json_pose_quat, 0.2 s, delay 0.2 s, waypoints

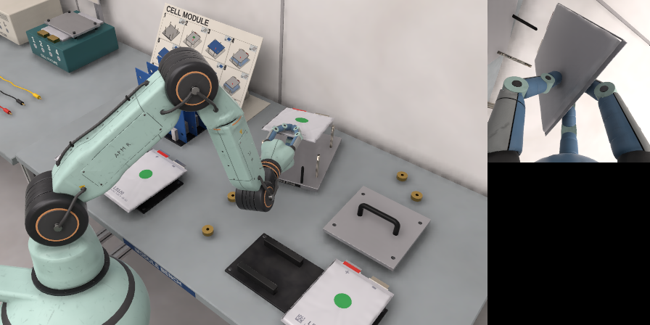R 406 -444 156, 97 -25 6, -6 1 100, 4, tips 0 -18 145, 5 3 146, -5 3 146. Base. Camera -670 -507 991, 74 13 -66, 16 -99 -2
{"arm": {"position": [0.406, -0.444, 0.156], "rotation": [0.576, 0.543, 0.419, 0.445], "gripper": 0.004, "thumb": [0.000, -0.018, 0.145], "index": [0.005, 0.003, 0.146], "middle": [-0.005, 0.003, 0.146]}, "base": [0.000, 0.000, 0.000]}

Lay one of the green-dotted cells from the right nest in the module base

{"arm": {"position": [0.406, -0.444, 0.123], "rotation": [0.579, 0.540, 0.418, 0.446], "gripper": 0.021, "thumb": [0.000, 0.006, 0.132], "index": [-0.022, -0.013, 0.121], "middle": [0.022, -0.012, 0.122]}, "base": [-0.001, 0.000, 0.000]}
